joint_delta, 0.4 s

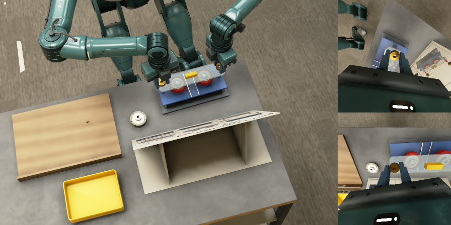R joints 94 30 -91 98 -86 91 64, 458 -94 115, 0 0 -100, -8 100 0, 26. L joints 94 30 -92 94 -86 90 -20, 478 105 115, 0 0 -100, 99 11 0, 25. Torso joints 305. Base. Camera 1282 -344 1533, -44 14 -88, 38 92 -4

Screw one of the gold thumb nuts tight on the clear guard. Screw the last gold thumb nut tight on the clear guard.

R503499496501501497980489 L489501515501491510029489 B500500500
